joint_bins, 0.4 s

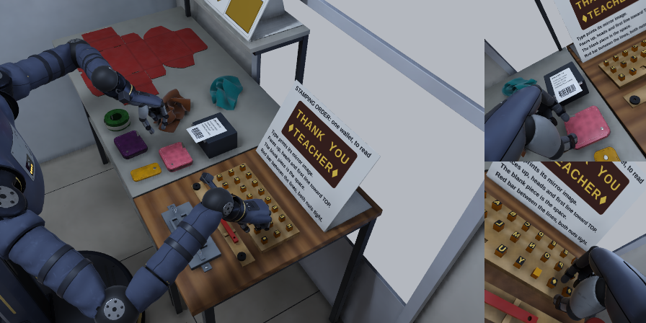R joints 53 51 -45 91 54 -68 23, 635 -311 68, 2 2 -100, 99 13 2, 9, tips 15 29 124, 15 65 126, 7 43 73, -10 40 65, -21 39 58. L joints 74 42 -68 129 50 -92 90, 483 92 143, 3 -24 -97, -99 -13 0, 11, tips 15 -28 124, 15 -65 125, 6 -44 74, -10 -40 66, -22 -39 59. Torso joints 630. Camera 346 -934 1061, 26 63 -73, 92 -38 0

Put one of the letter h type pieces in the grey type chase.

163 86 119 32 136 148 74 26 128 128 128 128 128 128 128 129 129 128 128 128 127 129 129 128 128 128 128 128 128 128 30 128 128 128 128 128 128 128 128 128 128 128 128 128 128 128 128
